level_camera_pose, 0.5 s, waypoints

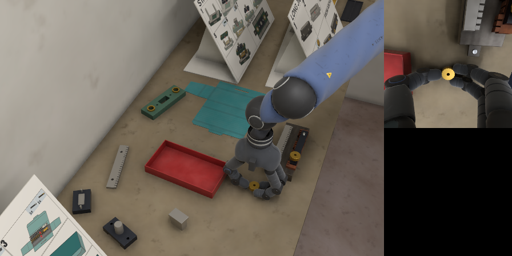R 146 984 797, 0 100 0, 92 0 -40, 18, tips 0 -24 159, 15 19 161, -15 15 160. Base. Camera 987, -1 69 72, 100 1 0
R537746449500600500592500460018t500500500i500500500m500500500 B500500500

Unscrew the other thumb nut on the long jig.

R537746449500600500591500460037t500492500i500510500m500515500
